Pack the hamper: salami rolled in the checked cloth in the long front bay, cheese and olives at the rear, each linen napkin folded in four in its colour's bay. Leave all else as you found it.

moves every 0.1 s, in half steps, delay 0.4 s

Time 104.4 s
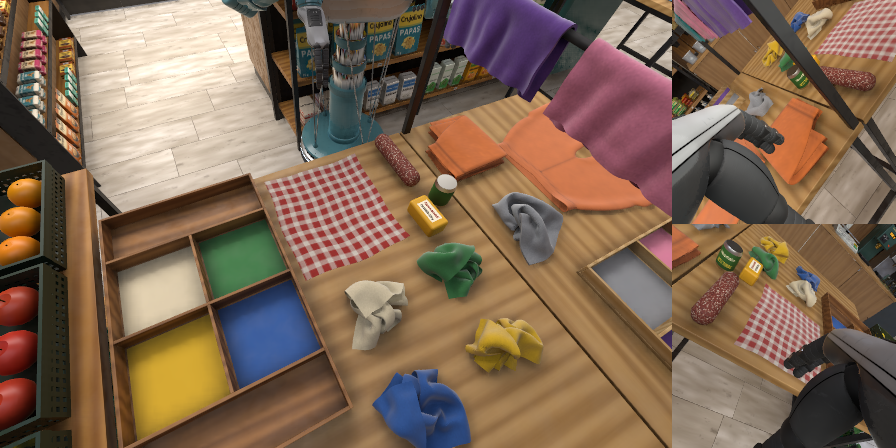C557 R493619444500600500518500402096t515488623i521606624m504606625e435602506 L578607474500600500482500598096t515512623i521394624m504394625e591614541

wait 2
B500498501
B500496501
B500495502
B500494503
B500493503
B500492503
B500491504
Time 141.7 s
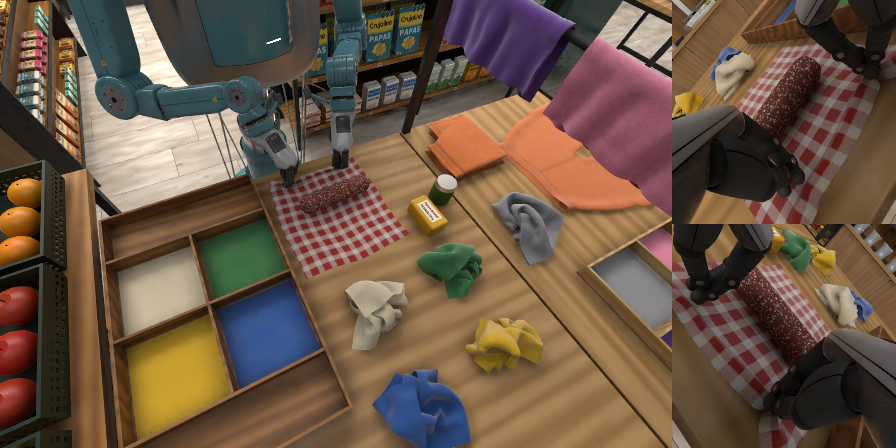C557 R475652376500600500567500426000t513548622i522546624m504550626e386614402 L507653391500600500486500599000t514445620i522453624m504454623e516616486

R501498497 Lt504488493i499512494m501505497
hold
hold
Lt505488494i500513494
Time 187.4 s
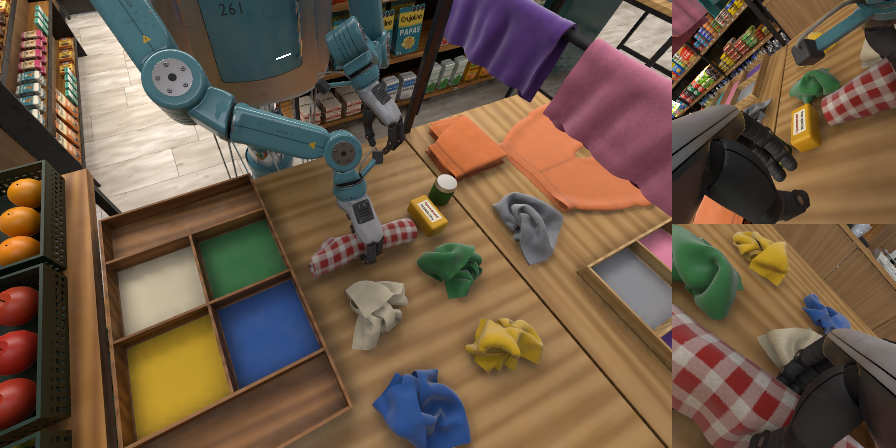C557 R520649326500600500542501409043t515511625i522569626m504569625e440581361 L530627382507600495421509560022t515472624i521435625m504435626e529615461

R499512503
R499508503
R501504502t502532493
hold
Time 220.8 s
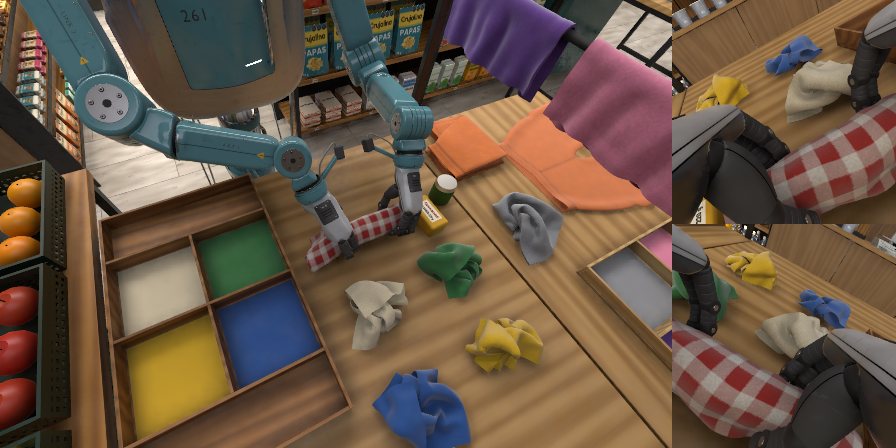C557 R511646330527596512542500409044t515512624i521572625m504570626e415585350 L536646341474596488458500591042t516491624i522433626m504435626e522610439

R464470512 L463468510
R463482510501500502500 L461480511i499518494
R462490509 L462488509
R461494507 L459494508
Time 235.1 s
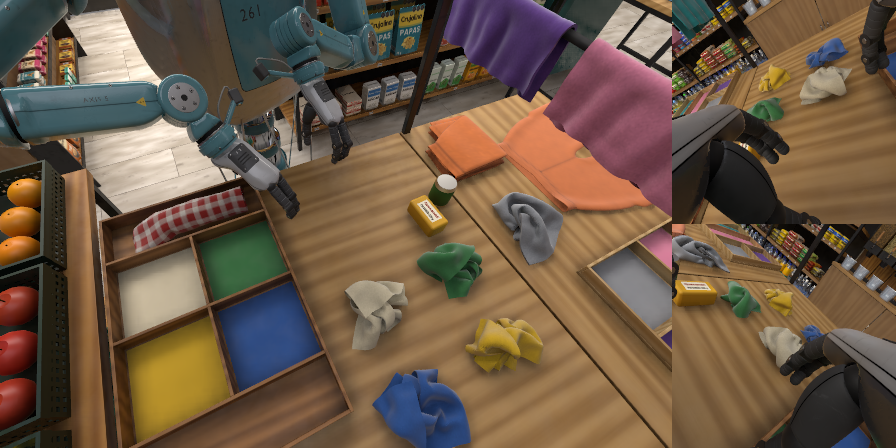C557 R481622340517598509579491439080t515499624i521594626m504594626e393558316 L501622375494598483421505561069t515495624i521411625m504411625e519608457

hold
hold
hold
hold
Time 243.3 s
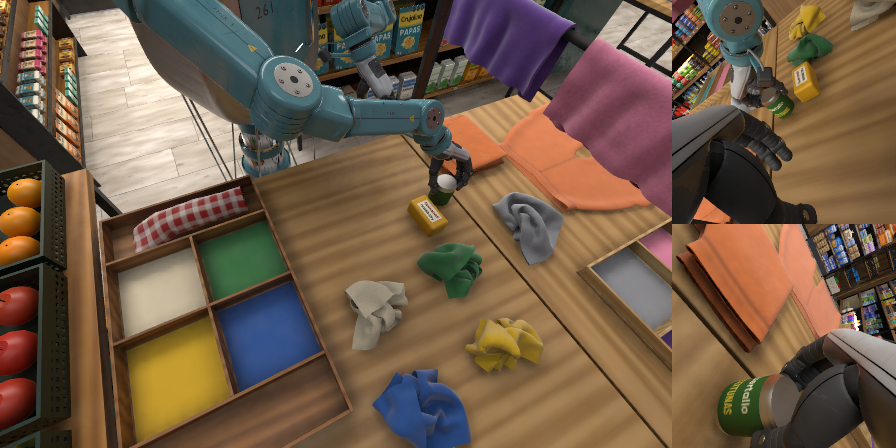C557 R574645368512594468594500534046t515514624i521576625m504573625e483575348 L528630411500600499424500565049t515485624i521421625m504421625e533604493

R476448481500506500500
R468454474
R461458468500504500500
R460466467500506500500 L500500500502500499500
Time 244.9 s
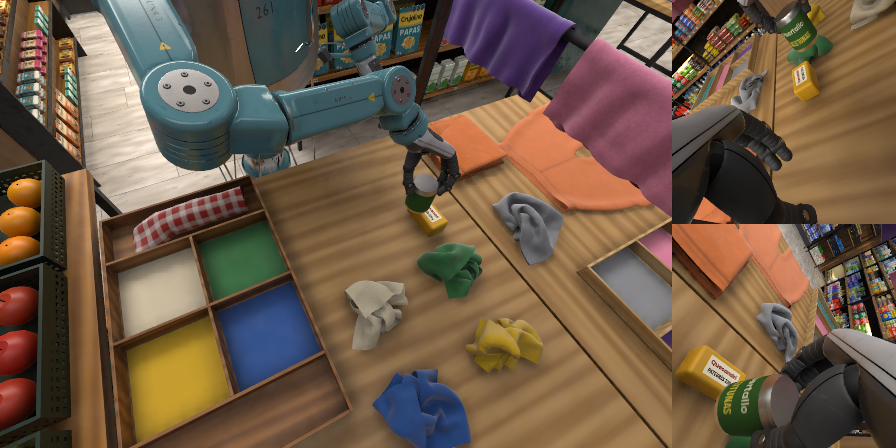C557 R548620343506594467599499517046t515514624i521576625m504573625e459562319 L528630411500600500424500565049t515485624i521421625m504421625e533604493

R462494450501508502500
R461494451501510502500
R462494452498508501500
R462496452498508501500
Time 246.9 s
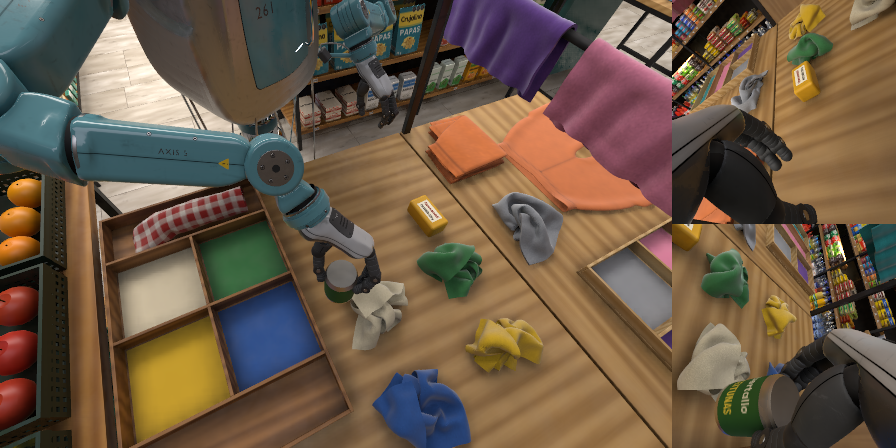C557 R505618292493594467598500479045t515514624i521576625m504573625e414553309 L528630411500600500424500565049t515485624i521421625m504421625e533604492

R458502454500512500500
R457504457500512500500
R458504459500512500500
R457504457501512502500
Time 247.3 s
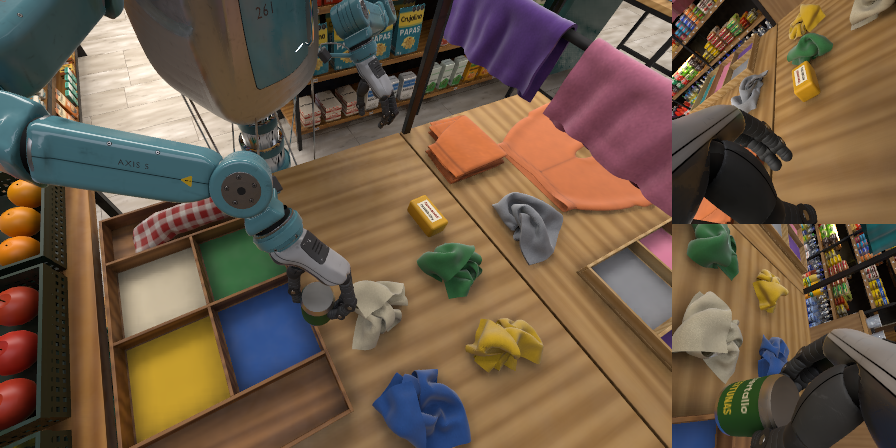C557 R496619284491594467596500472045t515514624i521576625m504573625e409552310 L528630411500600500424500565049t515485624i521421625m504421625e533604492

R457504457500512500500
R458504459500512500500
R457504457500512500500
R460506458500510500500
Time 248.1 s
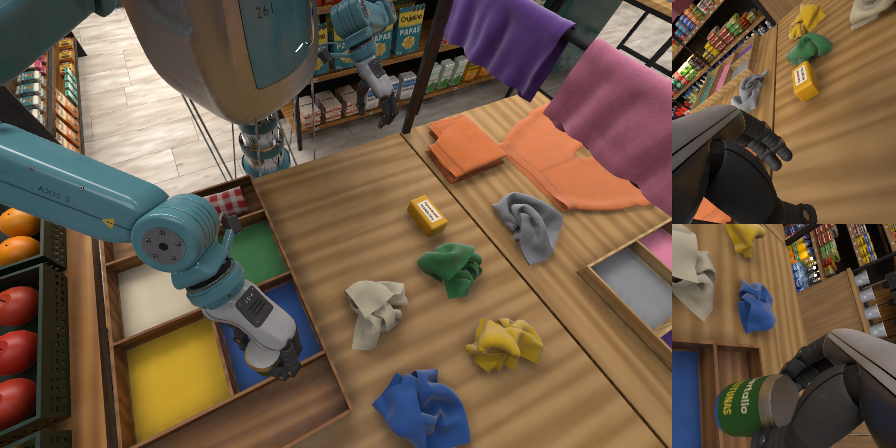C557 R477621264485594470589500455045t515514624i521576625m504573625e399549313 L528630411500600500424500565049t515485624i521421625m504421625e533604492

R460506458500512500500
R463508459500512500500
R463508459498512501500
R465510459498510501500
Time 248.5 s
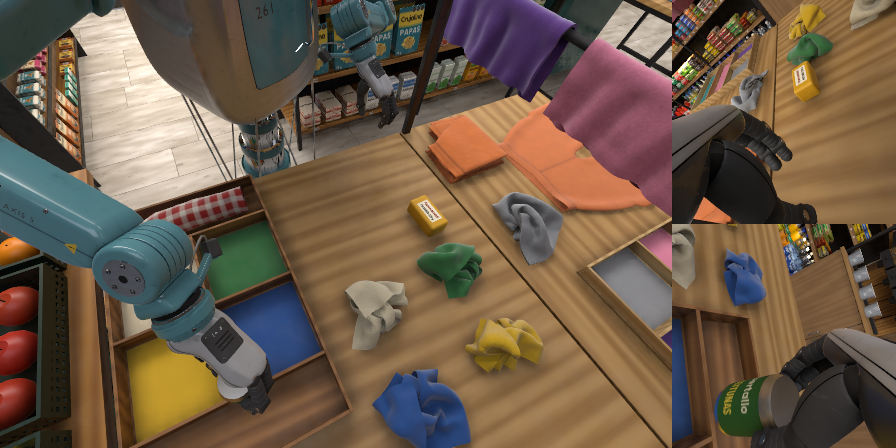C557 R468623255482594471585500448045t515514624i521576625m504573625e397549313 L528630411500600500424500565049t515485624i521421625m504421625e533604492

R465512459500510500500
R465520459500508500500
R469524462500506500500e519506493
R482516478500504500500
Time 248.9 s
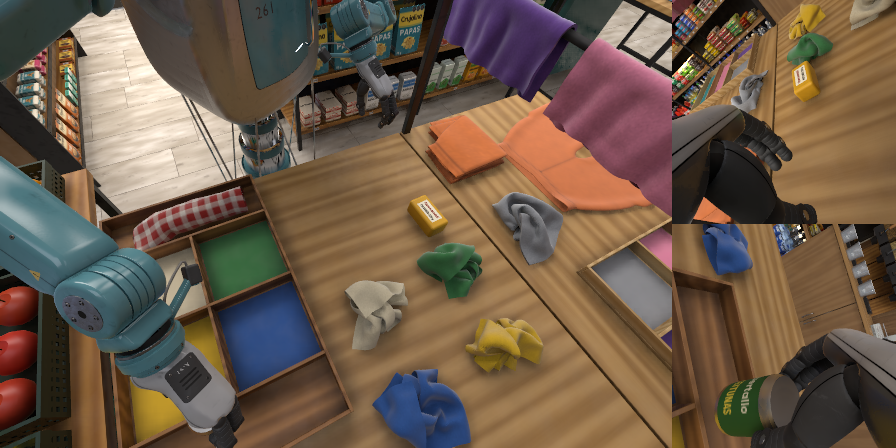C557 R461625247480594472581500441045t515514624i521576625m504573625e397549313 L528630411500600500424500565049t515485624i521421625m504421625e533604492

R494504492
R498500501
hold
R499500498
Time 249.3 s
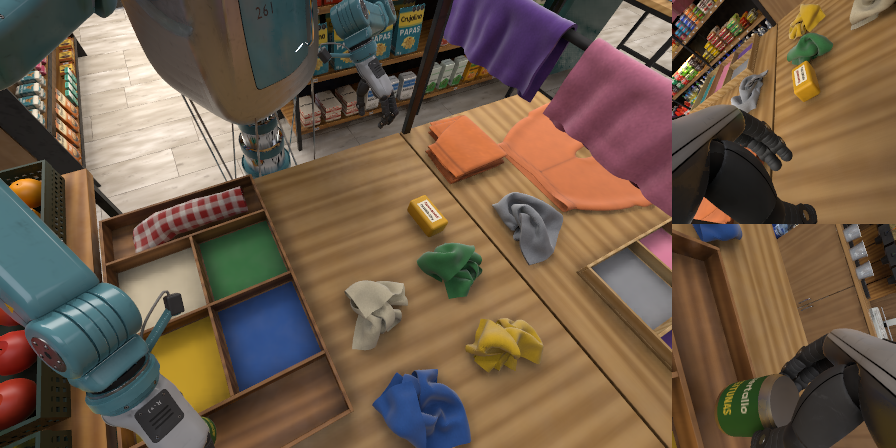C557 R454629239478594474577500437045t515514624i521576625m504573625e400551312 L528630411500600500424500565049t515485624i521421625m504421625e533604492

R494506492500502500500
R488512486
R490508489500502500500
hold
hold
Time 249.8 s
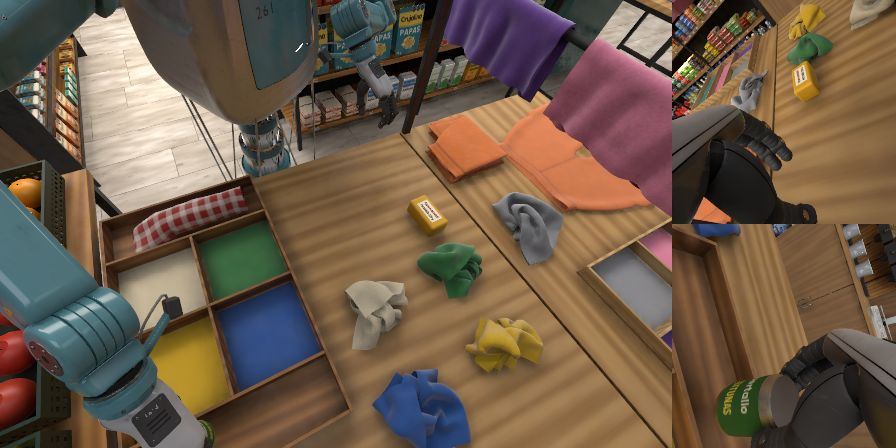C557 R453630238478594474577500437045t515514624i521576625m504573625e401551312 L528630411500600500424500565049t515485624i521421625m504421625e533604492

R502506499
R502514499
R502522499
R501528497
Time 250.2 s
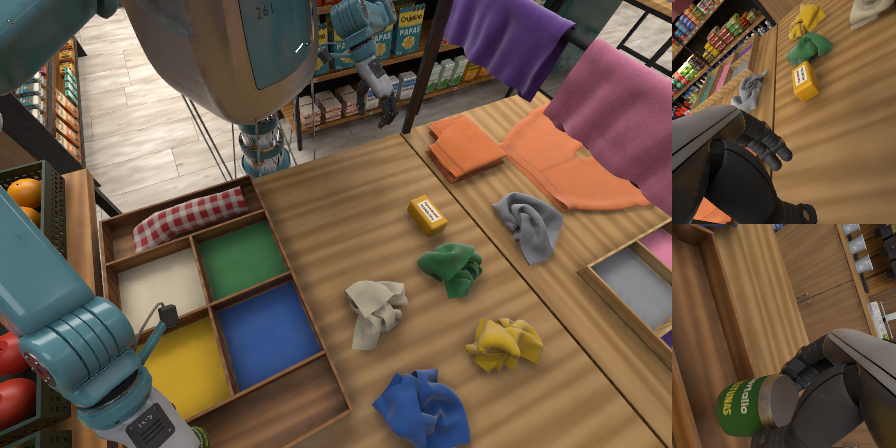C557 R452631237478594474576500436045t515514624i521576625m504573625e402552312 L528630411500600500424500565049t515485624i521421625m504421625e533604492

R503530496498500501500
R501530497
R501524497
R500518500
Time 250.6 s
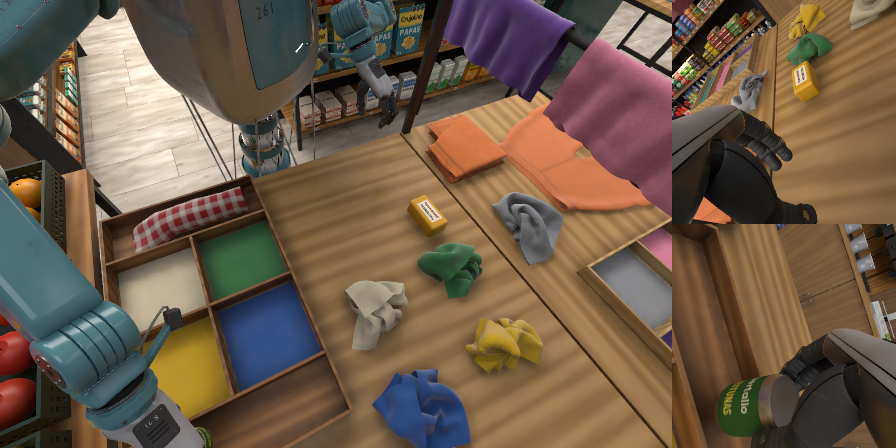C557 R452636236478594474576500436045t515514624i521576625m504573625e404554312 L528630411500600500424500565049t515485624i521421625m504421625e533604492

R502508499
hold
hold
hold
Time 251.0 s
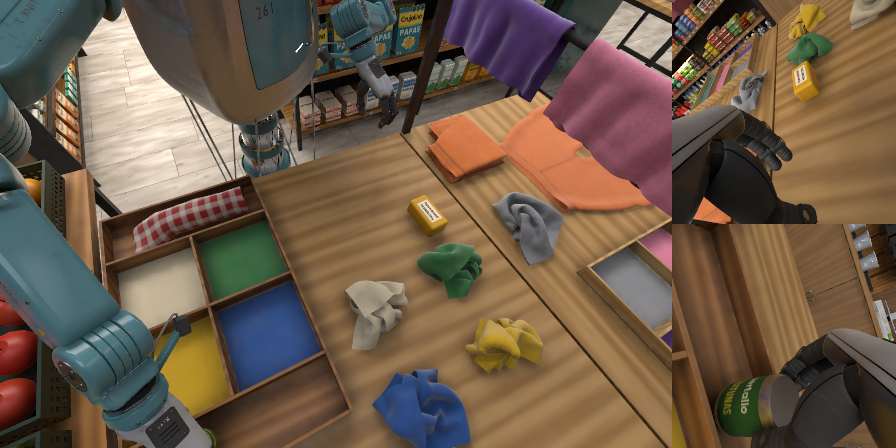C557 R452641236478594474576500436045t515514624i521576625m504573625e407556311 L528630411500600500424500565049t515485624i521421625m504421625e533604492

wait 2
R500500500
R498502501
R498504501
R500506500
R501506502
R501506502
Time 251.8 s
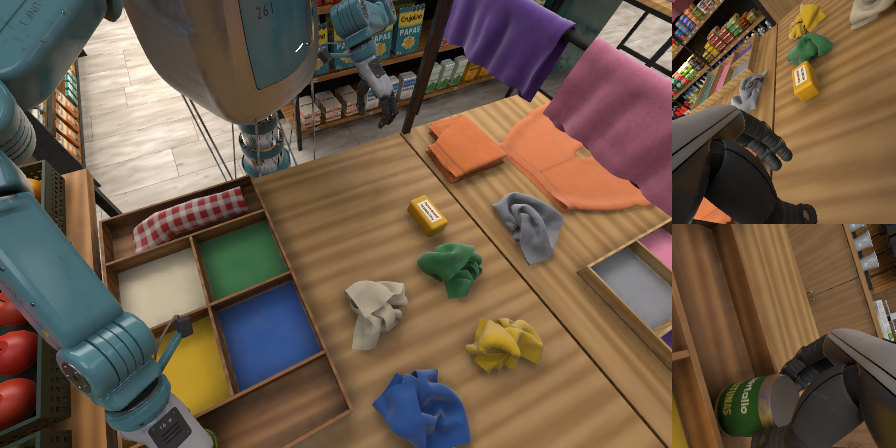C557 R452642236478594474576500436045t515514624i521576625m504573625e408557311 L528630411500600500424500565049t515485624i521421625m504421625e533604492

R500506500
R500506500
R500500500
hold
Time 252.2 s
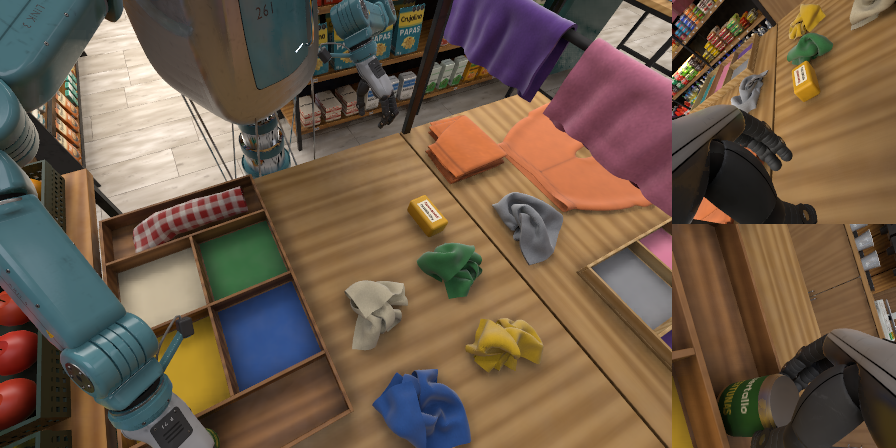C557 R452644236478594474576500435045t514514624i521576625m504573625e408558311 L528630411500600500424500565049t515485624i521421625m504421625e533604492

hold
hold
R500500500
hold
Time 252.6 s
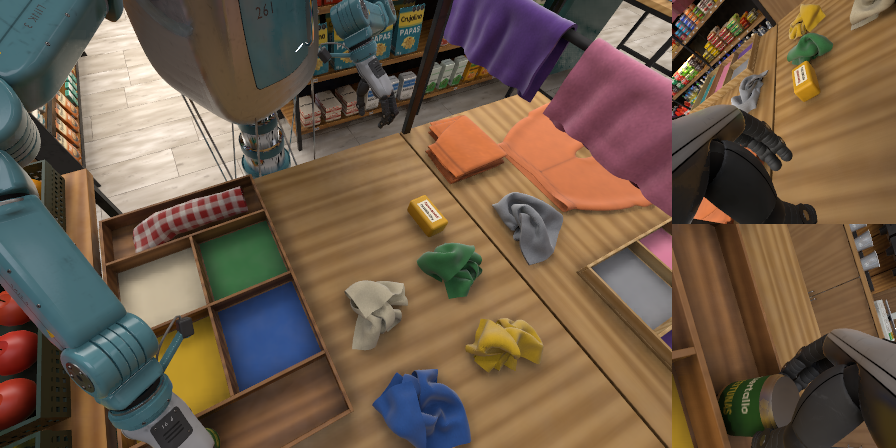C557 R452644236478594473576500436045t514514624i521576625m504573625e408558311 L528630411500600500424500565049t515485624i521421625m504421625e533604492

Rt503523496i499484497m501492497
Rt501510499i500493499m500496499
Rt500499500i500501500m500501500
hold
Rt499499500i500502500m500502500
Rt500499500i500502500m500502500
Rt500496500i500504500m500505500
Rt500492500i500509500m500512500
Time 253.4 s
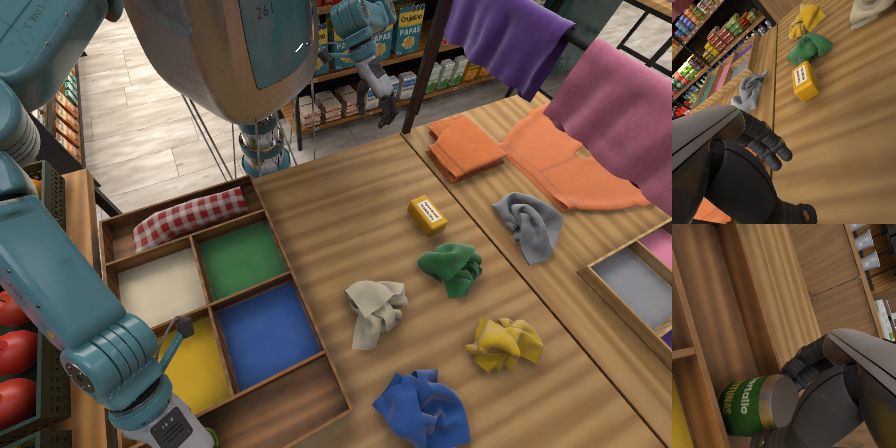C557 R452644236478594474576500436050t514511624i521578625m504575625e408558311 L528630411500600500424500565049t515485624i521421625m504421625e533604492

Rt501491500i500511500m500514500
Rt501495500
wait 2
Rt500501500
hold
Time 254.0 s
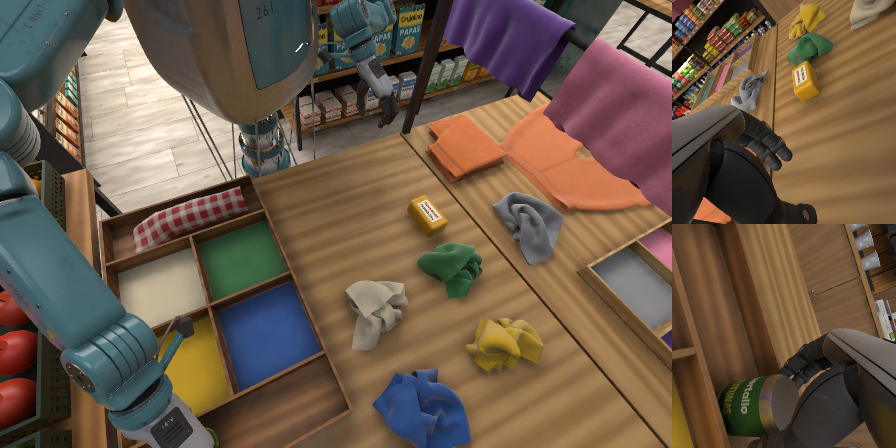C557 R452644236478594474576500436070t515503624i521588625m504588626e408558311 L528630411500600500424500565049t515485624i521421625m504421625e533604492

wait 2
R500484500
R498466501
R499450503501500497500
R504444507504498498500
R516446523504494498500
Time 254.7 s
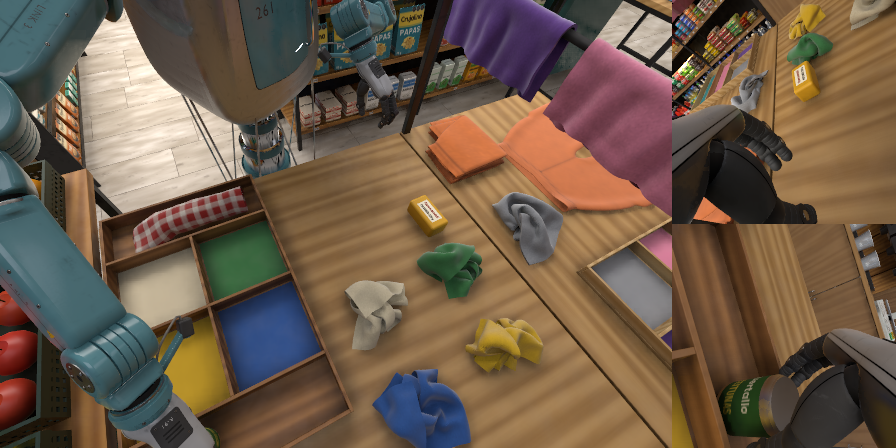C557 R452642236478594474576500436072t515503624i521590625m504590625e408557311 L528630411500600500424500565049t515485624i521421625m504421625e533604492

R528454542504492498500
R539462554504490498500
R546470557504490498500
R546480557504488498500
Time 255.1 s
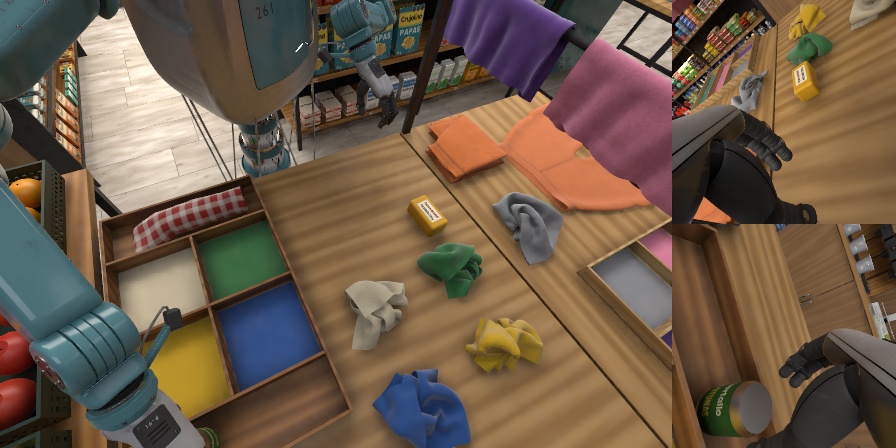C557 R454631238479594474578500437072t515503624i521590625m504590625e402552312 L528630411500600500424500565049t515485624i521421625m504421625e533604492

R544488554504486498500
R543492552504486498500
R545492551504484498500
R545494551504484500500
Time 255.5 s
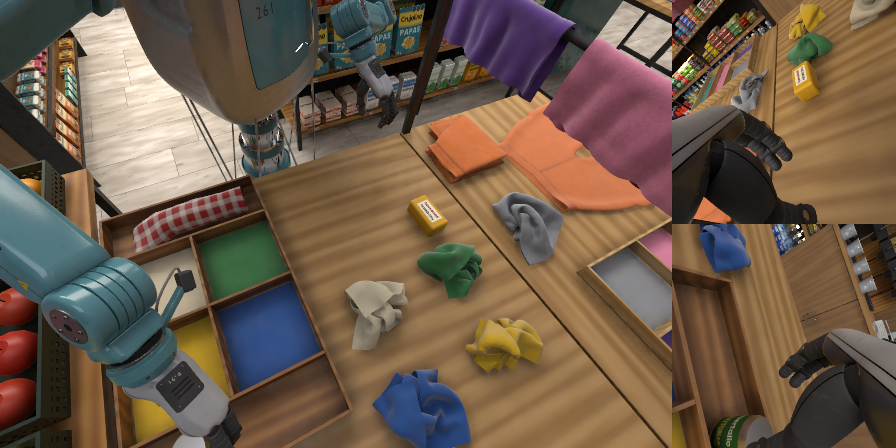C557 R462625248482595475582500442072t515503624i521590625m504590625e398549313 L528630411500600500424500565049t515485624i521421625m504421625e533604492

R546494550504484500500
R549494551504484498500
R549494551504484498500
R549494551504484498500
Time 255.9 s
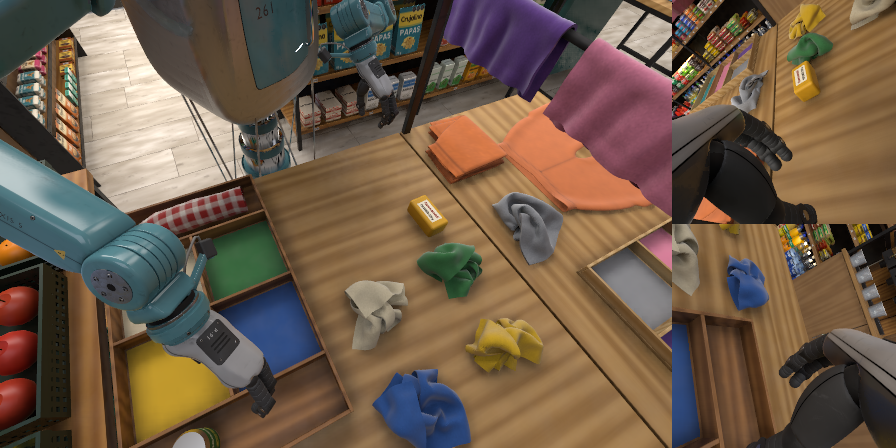C557 R472623261486596475588501453072t515503624i521590625m504590625e397549313 L528630411500600500424500565049t515485624i521421625m504421625e533604492

R549494551504484498500
R552496552502484499500e525500492
R552496552503484501500
R552494552504484500500
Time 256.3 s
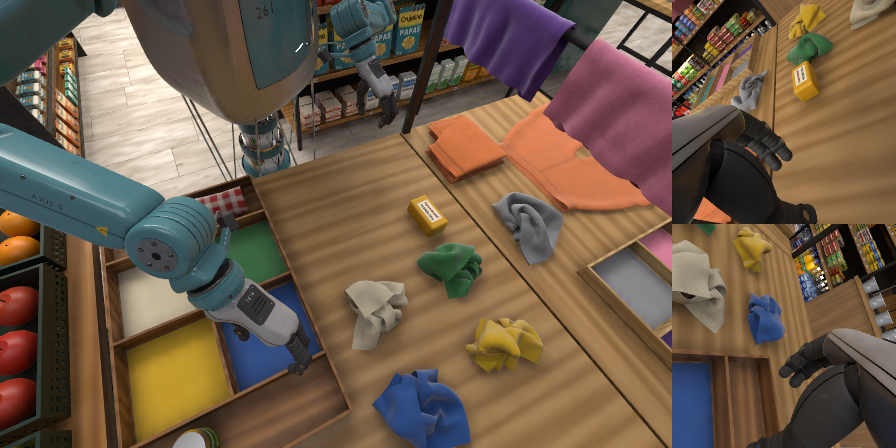C557 R483621272490597476593501464072t515503624i521590625m504590625e400550312 L528630411500600500424500565049t515485624i521421625m504421625e533604492

R552496552504484498500
R552496552504484498500
R552498552504484498500
R552498552504484498500
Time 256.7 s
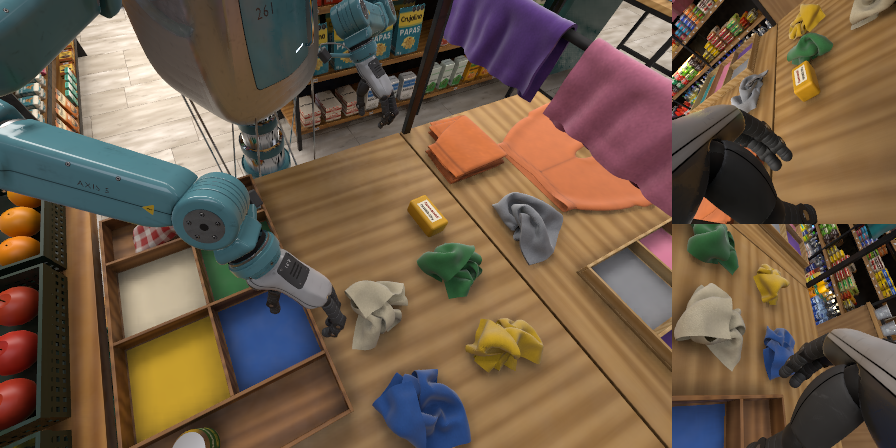C557 R494621283493597477597501475072t515503624i521590625m504590625e406550310 L528630411500600500424500565049t515485624i521421625m504421625e533604492

R551498550504484498500
R553498549503484501500
R553498549503486501500
R551498550504486498500
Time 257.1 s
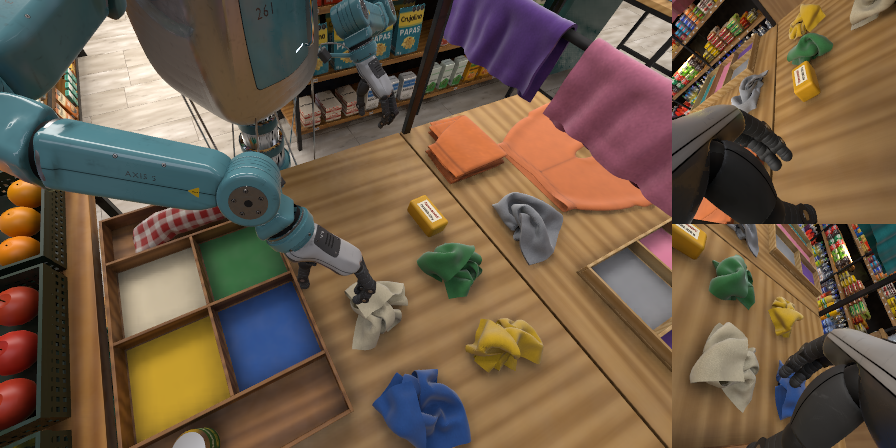C557 R506620295497598479599500487072t515503624i521590625m504590625e413552309 L528630411500600500424500565049t515485624i521421625m504421625e533604492

R551498550504484498500
R551498550504484498500e548502502
R551498550504484498500
R549502551504484500500
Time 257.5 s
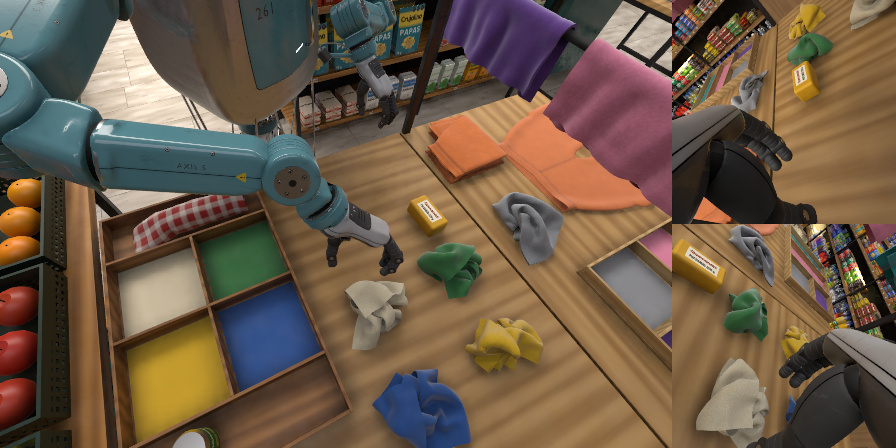C557 R515620304499598481600501497072t515503624i521590625m504590625e421554309 L528630411500600500424500565049t515485624i521421625m504421625e533604492

R552504552504482500500
R555506553503482501500
R556508556503484501500
R556510556504484500500
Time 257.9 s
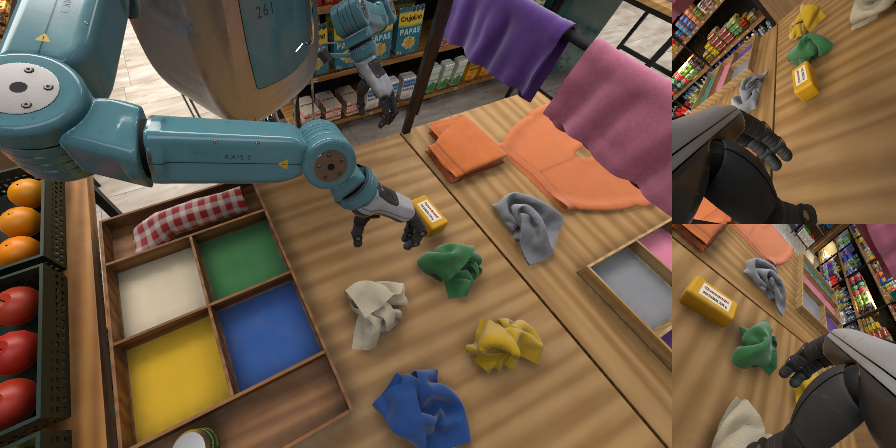C557 R528619317502599484599500510072t515503624i521590625m504590625e434556310 L528630411500600500424500565049t515485624i521421625m504421625e533604492

R556514556504484500500
R555518555504484500500e562508524
R553520554505482502500
R550522548505482502500
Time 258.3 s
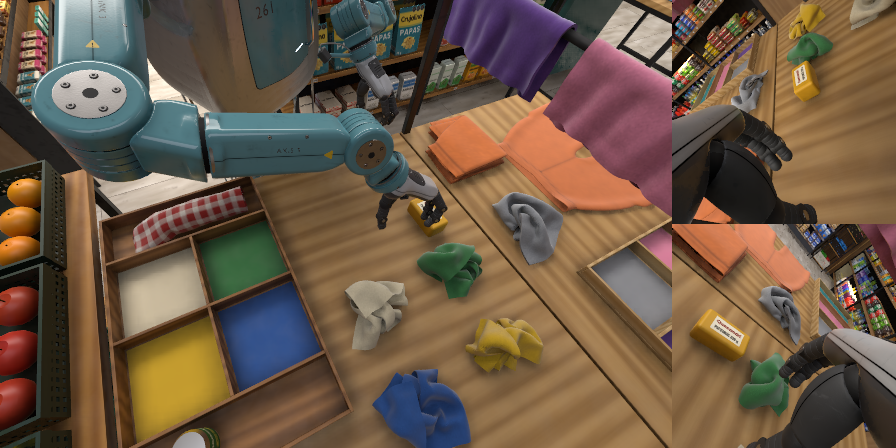C557 R540621329503599487597500523072t515503624i521590625m504590625e446559313 L528630411500600500424500565049t515485624i521421625m504421625e533604492

R548524545504484500500
R543528539503484501500
R536532535503484501500
R531538529502488499500
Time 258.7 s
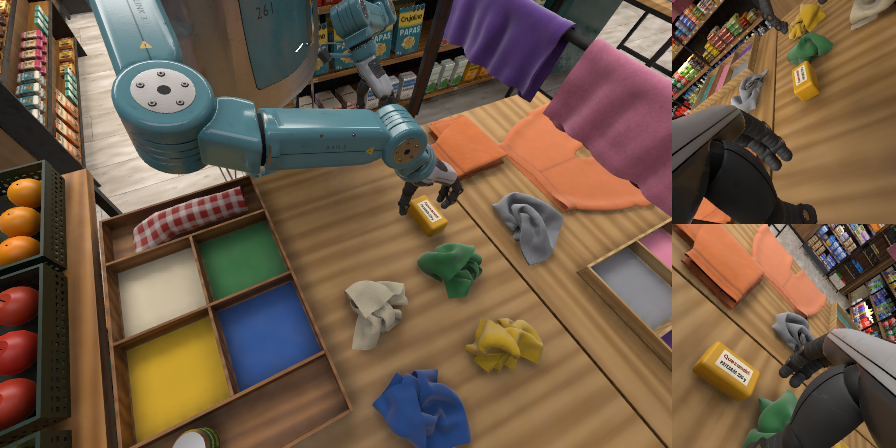C557 R550625339503599490594500534072t515503624i521590625m504590625e457560317 L528630411500600500424500565049t515485624i521421625m504421625e533604492

R527544522502494499500
R518546513
R511540508
R506522503
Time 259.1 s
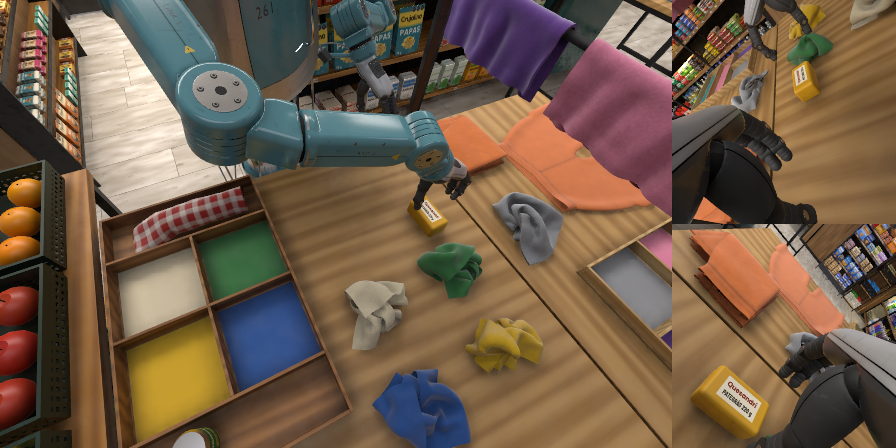C557 R559631347503600493589500545072t515503624i521590625m504590625e467565325 L528630411500600500424500565049t515485624i521421625m504421625e533604492

hold
R500500500
hold
hold
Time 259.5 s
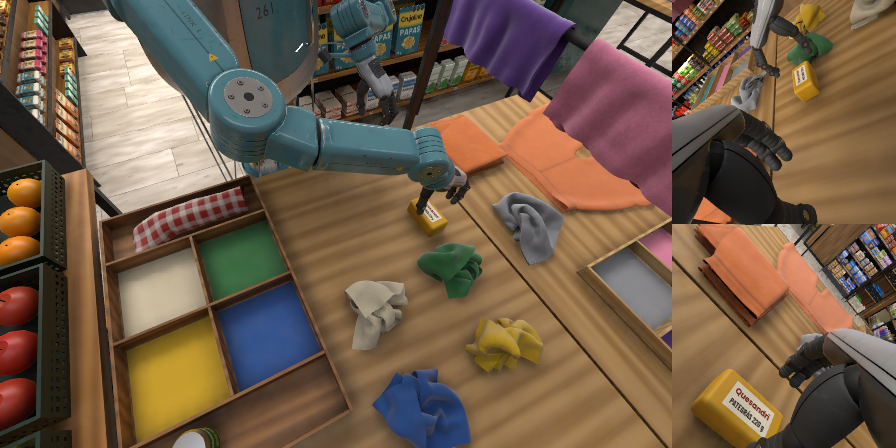C557 R563640350503600494589500546072t515503624i521590625m504590625e473571332 L528630411500600500424500565049t515485624i521421625m504421625e533604492

R500506500
R500512500
R499518503500498500500
R499524503
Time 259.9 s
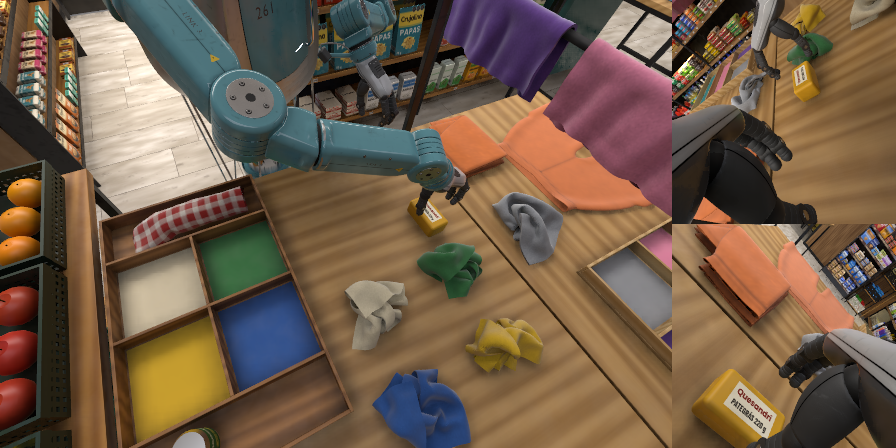C557 R563640350504600494589500546072t515503624i521590625m504590625e473571332 L528630411500600500424500565049t515485624i521421625m504421625e533604492

R499528503
R499528503
R498526501
R496526502
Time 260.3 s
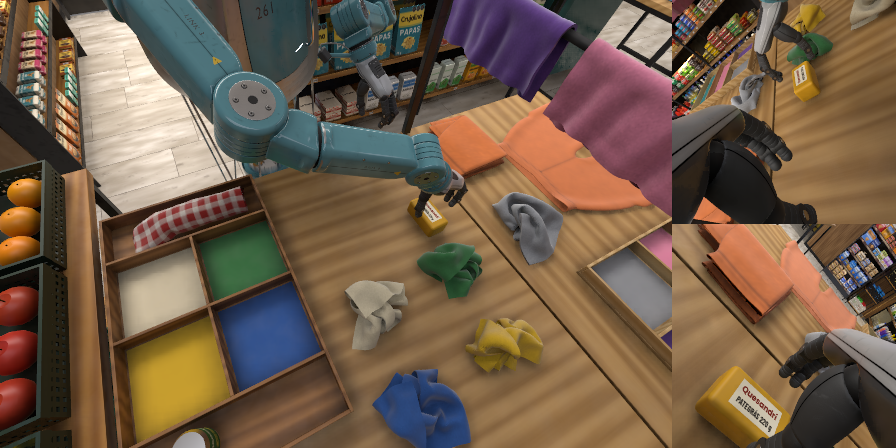C557 R562644351504600494588500547072t515503624i521590625m504590625e473573334 L528630411500600500424500565049t515485624i521421625m504421625e533604492

R499522503
R501516502
R500508500
hold
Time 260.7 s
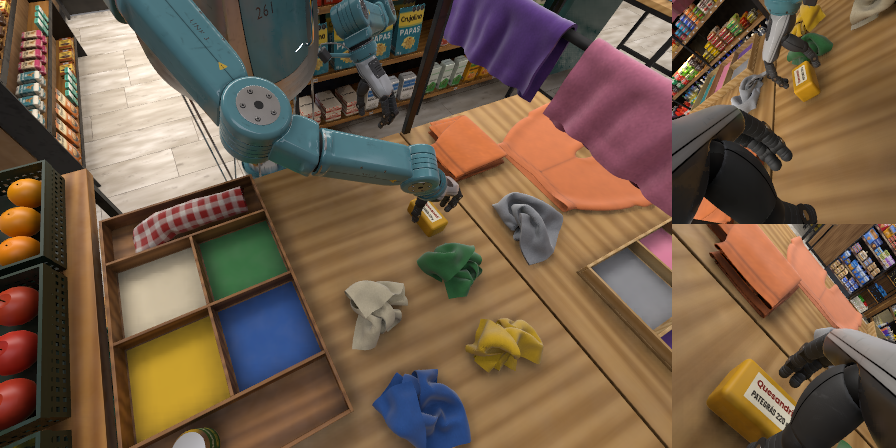C557 R562649351504600494588500547072t515503624i521590625m504590625e474576336 L528630411500600500424500565049t515485624i521421625m504421625e533604492

hold
hold
Rt500505500i500495500m500495500
hold
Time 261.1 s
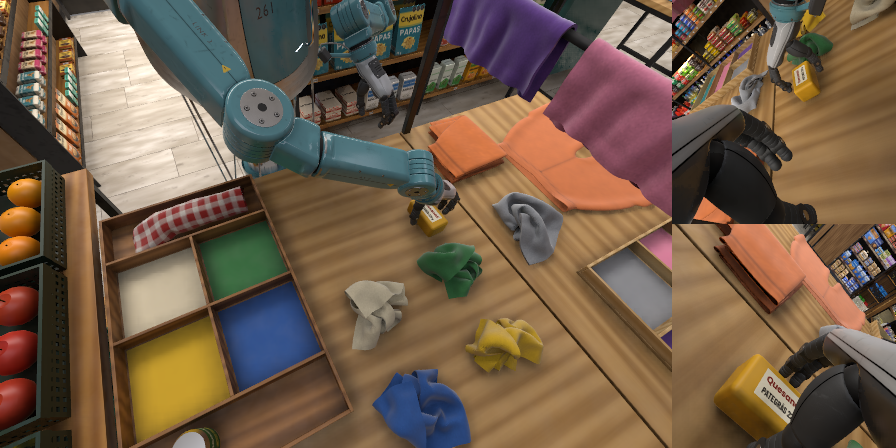C557 R562652351504600494588500547072t515503624i521590625m504590625e474578338 L528630411500600500424500565049t515485624i521421625m504421625e533604492

Rt500505500i500495500m500495500
Rt500504500i500495500m500495500
Rt500504500i500495500m500495500
Rt500504500i500495500m500495500
Rt500504500i500495500m500495500
Rt500504500i500495500m500494500
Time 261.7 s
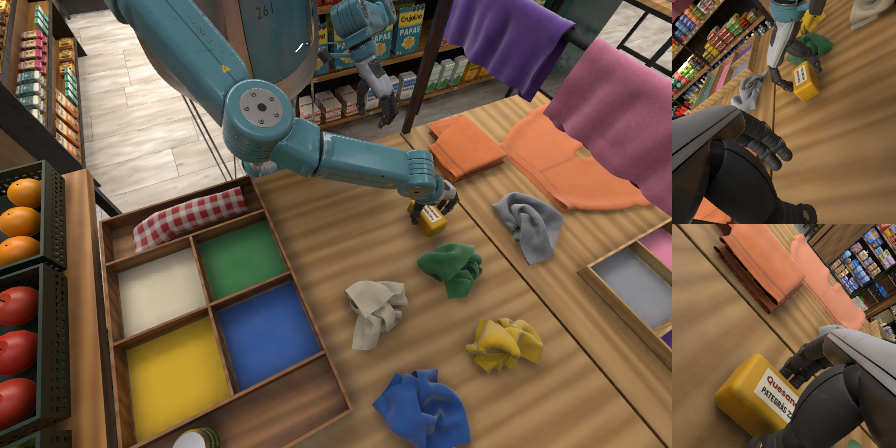C557 R562652351504600494588500547063t515508624i521586625m504585626e474578338 L528630411500600500424500565049t515485624i521421625m504421625e533604492

Rt500504500i500495500m500494500
Rt500504500i500495500m501500500
Ri500498500m500499499
Rt501512499i500494499m500496499
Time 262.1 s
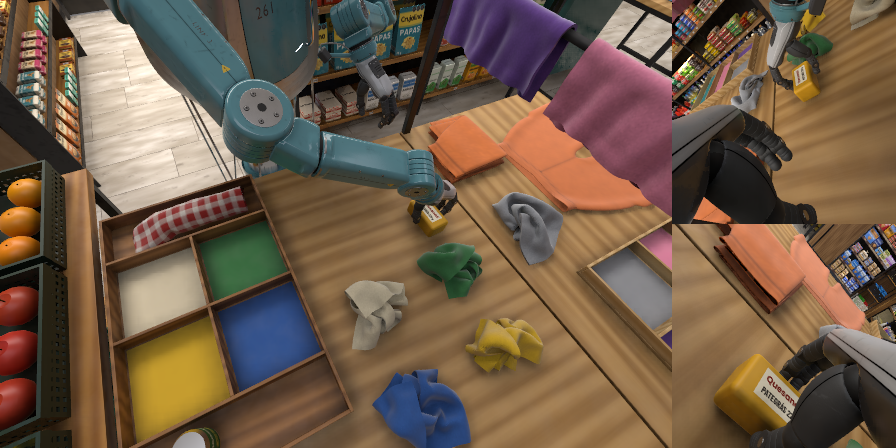C557 R562652351504600494588500547051t515513624i521579625m504578626e474578338 L528630411500600500424500565049t515485624i521421625m504421625e533604492

Rt501520497i500488498m500492498
Rt501521496i500487497
Rt501522495i499485497m500491498
hold
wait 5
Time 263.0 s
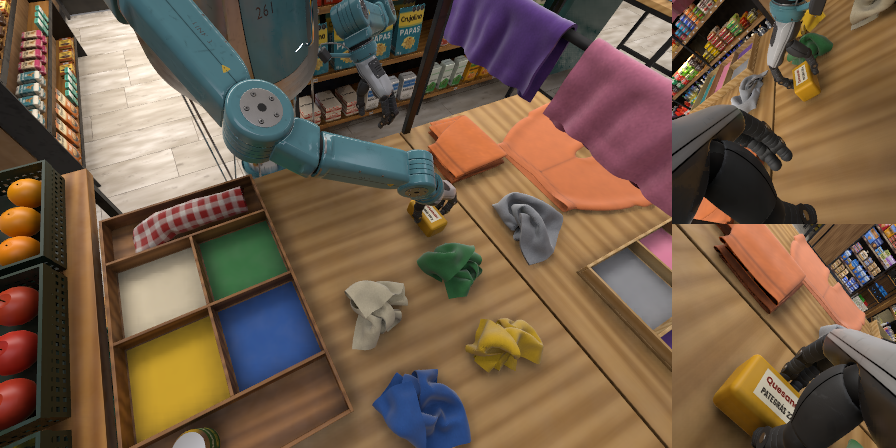C557 R562652351504600494588500547045t515516624i521575625m504575625e474578338 L528630411500600500424500565049t515485624i521421625m504421625e533604492

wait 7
R500486500
R500472500e500478482
R500456500
R497446499501502502500
R491442496501506502500
R486444490500510500500
R476448481500512500500
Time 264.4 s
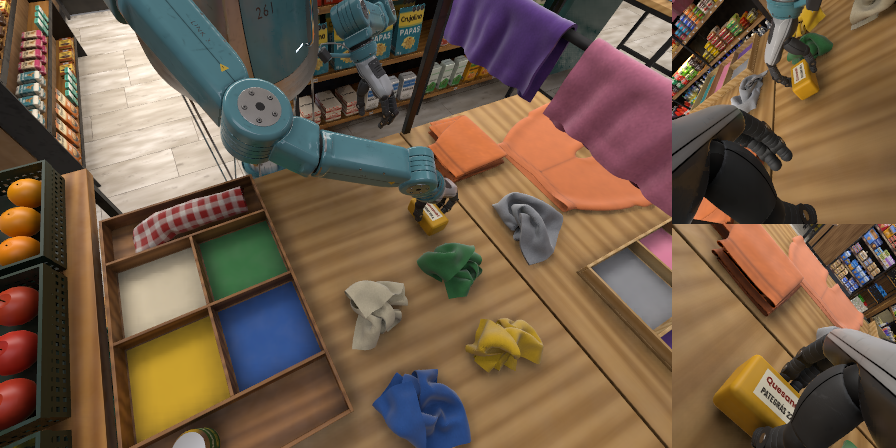C557 R562648351504600494588500547045t515516624i521575625m504575625e473574335 L528630411500600500424500565049t515485624i521421625m504421625e533604492

R470452473500514500500
R465462468501516502500
R465472467501516502500
R465480467500516500500e462480470
